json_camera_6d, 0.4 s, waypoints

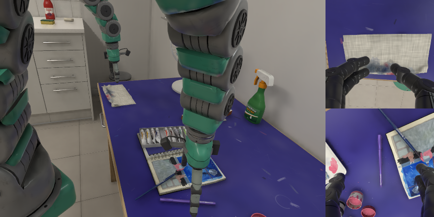R 70 185 528, -6 86 50, 2 -50 86, 126, tips 0 -72 147, 12 72 147, -12 72 148. L -235 -156 1061, -1 85 52, 36 49 -79, 36, tips 0 27 146, 12 -26 147, -12 -26 147. Camera 498, 7 -86 -50
{"right": {"position": [0.070, 0.185, 0.528], "rotation": [-0.998, -0.065, -0.017, 0.018, -0.504, 0.864], "gripper": 0.126, "thumb": [0.000, -0.072, 0.147], "index": [0.012, 0.072, 0.147], "middle": [-0.012, 0.072, 0.148]}, "left": {"position": [-0.235, -0.156, 1.061], "rotation": [0.932, -0.184, 0.312, 0.362, 0.490, -0.793], "gripper": 0.036, "thumb": [0.000, 0.027, 0.146], "index": [0.012, -0.026, 0.147], "middle": [-0.012, -0.026, 0.147]}}

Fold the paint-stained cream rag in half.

{"right": {"position": [0.070, 0.185, 0.528], "rotation": [-0.998, -0.065, -0.017, 0.018, -0.504, 0.864], "gripper": 0.115, "thumb": [0.000, -0.062, 0.145], "index": [0.012, 0.065, 0.147], "middle": [-0.012, 0.066, 0.147]}, "left": {"position": [-0.232, -0.147, 1.063], "rotation": [0.932, -0.198, 0.303, 0.362, 0.493, -0.791], "gripper": 0.036, "thumb": [0.000, 0.027, 0.145], "index": [0.012, -0.026, 0.147], "middle": [-0.012, -0.026, 0.147]}}
